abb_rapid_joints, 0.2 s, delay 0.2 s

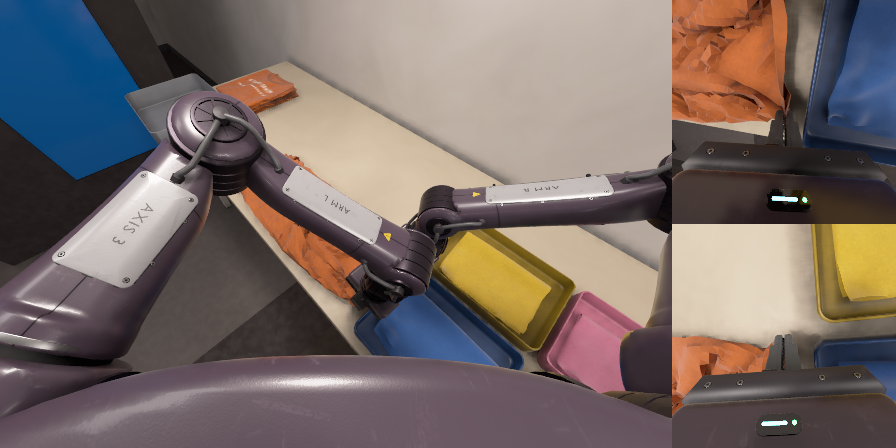R joints 94 43 -124 116 -59 -32 31, 448 -201 49, 35 -11 -93, -75 -62 -21, 2. L joints 96 -14 -117 101 -72 -4 154, 316 -64 59, 15 13 -98, -75 -63 -20, 2. Torso joints 753. Base. Head 0 55. Camera 128 -2 652, 57 0 -82, 0 -100 0
T_ROB_R: MoveAbsJ [94.3,43.2,-123.5,116.3,-59.5,-32.0,31.3], vmax, fine, tool0;
T_ROB_R: g_MoveTo 2.0;
T_ROB_L: MoveAbsJ [96.2,-13.8,-116.6,101.3,-71.7,-4.4,154.1], vmax, fine, tool0;
T_ROB_L: g_MoveTo 2.0;
Set_torso [752.6];
Set_base [0.0,0.0,0.0];
Set_head [0.0,55.0];

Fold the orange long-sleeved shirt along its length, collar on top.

T_ROB_R: MoveAbsJ [92.8,39.4,-123.2,112.7,-62.6,-29.4,32.7], vmax, fine, tool0;
T_ROB_R: g_MoveTo 0.2;
T_ROB_L: MoveAbsJ [93.7,-9.6,-118.0,101.1,-66.6,-5.2,149.6], vmax, fine, tool0;
T_ROB_L: g_MoveTo 0.7;
Set_base [-0.2,-0.1,0.0];
